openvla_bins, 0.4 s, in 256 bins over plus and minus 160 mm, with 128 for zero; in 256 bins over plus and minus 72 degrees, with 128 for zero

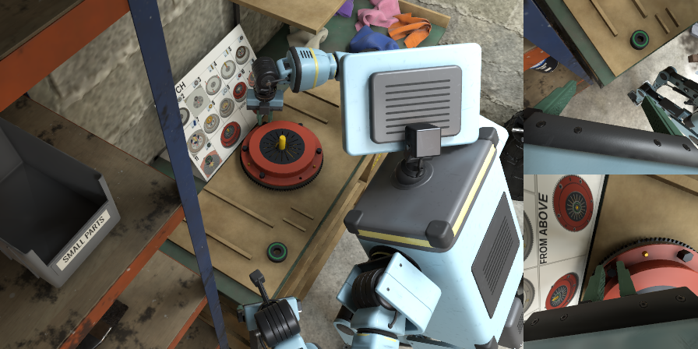R 9 -174 1540, 0 57 82, 100 4 -2, 21. L 11 305 1106, -9 11 99, 98 -16 11, 110. Base. Camera 1237, 0 -57 -82

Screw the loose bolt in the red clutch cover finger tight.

127 128 129 128 117 112 48 128 128 128 128 128 128 255 128 128 128
